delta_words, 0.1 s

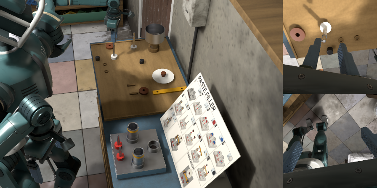R -227 837 567, 0 100 0, -30 0 -95, 110. L -101 1075 1470, 0 100 -1, -17 -1 -99, 32. Base. Camera 1227, 2 71 71, 100 -3 0

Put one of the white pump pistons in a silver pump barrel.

R right 0 L left 3 down 9 away 12 tipaway 0 B500500500
